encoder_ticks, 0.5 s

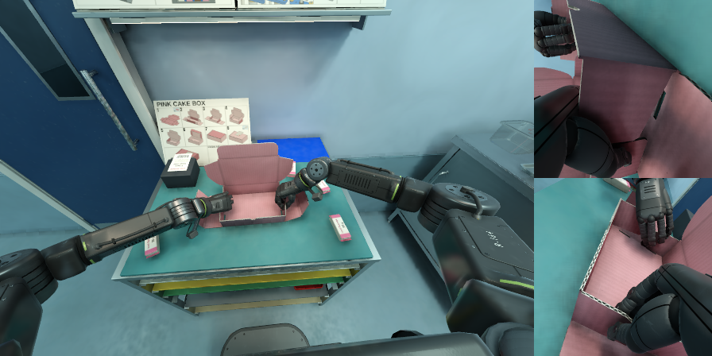R joints 67 43 -85 91 100 -52 -38, 496 -104 914, -9 2 -100, 22 98 -1, 0, tips 12 33 104, 18 42 104, 7 43 104, -12 44 103, -23 41 92. L joints 52 49 -80 104 34 -24 -26, 544 115 894, 70 5 -71, -7 100 0, 0, tips 5 -33 103, 17 -42 104, 5 -43 105, -11 -44 101, -23 -43 91. Torso joints 780. Base. Head -5 46. Camera 128 -10 1452, 69 -6 -72, -9 -100 0
2814,2537,1081,3083,3183,1460,1614,0,12,33,104,18,42,104,7,43,104,-12,44,103,-23,41,92,2635,2610,1133,3234,2437,1769,1751,0,5,-33,103,17,-42,104,5,-43,105,-11,-44,101,-23,-43,91,780,0,0,2048,1990,2572

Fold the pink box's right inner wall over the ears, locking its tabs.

2806,2479,1079,2971,3255,1432,1555,0,19,71,80,16,26,96,4,33,99,-9,33,97,-26,42,92,2641,2600,1114,3203,2460,1783,1738,0,18,-70,79,16,-24,94,4,-31,99,-10,-40,100,-23,-42,91,780,0,0,2048,1988,2571
